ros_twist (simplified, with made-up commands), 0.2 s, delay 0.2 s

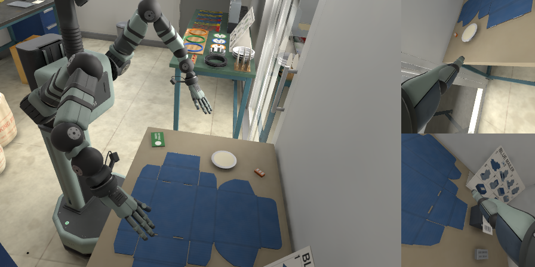R 524 -408 980, -7 2 -100, 99 -11 -7, 24, tips 47 87 63, 22 118 85, 4 129 86, -15 122 82. L 442 297 910, -10 6 -99, -94 32 12, 24, tips 46 -87 63, 22 -119 83, 3 -129 86, -15 -122 82. Base. Camera 809 -748 1628, -23 75 -62, 93 36 9

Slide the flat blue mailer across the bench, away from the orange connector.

right_twist: {linear: {x: 0.101, y: 0.036, z: -0.095}, angular: {x: 0.02, y: 0.15, z: -0.19}}
right_gripper: {position: 0.024}
right_thumb: {thumb_x: 0.000, thumb_y: 0.000, thumb_z: 0.000}
right_index: {index_x: 0.000, index_y: 0.000, index_z: 0.000}
right_middle: {middle_x: 0.000, middle_y: 0.000, middle_z: 0.000}
right_ring: {ring_x: 0.000, ring_y: 0.000, ring_z: 0.000}
left_twist: {linear: {x: 0.076, y: -0.206, z: -0.041}, angular: {x: 0.04, y: 0.10, z: -0.27}}
left_gripper: {position: 0.024}
left_thumb: {thumb_x: 0.000, thumb_y: 0.000, thumb_z: 0.000}
left_index: {index_x: 0.000, index_y: 0.000, index_z: 0.000}
left_middle: {middle_x: 0.000, middle_y: 0.000, middle_z: 0.000}
left_ring: {ring_x: 0.000, ring_y: 0.000, ring_z: 0.000}
cmd_vel: {linear: {x: 0.000, y: 0.000}, angular: {z: 0.00}}
